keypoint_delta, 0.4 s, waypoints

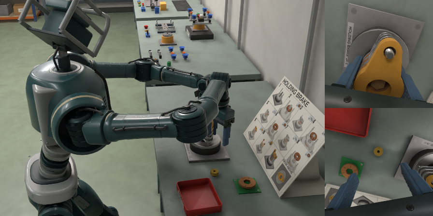R 178 718 1170, 0 100 0, -60 0 80, 76. L 161 801 1344, 0 100 0, 100 0 9, 58. Base. Camera 883, -1 46 89, 100 1 0

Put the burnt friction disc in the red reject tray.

R499499500500500499500500499 L499442500492499500512499501 B500500500
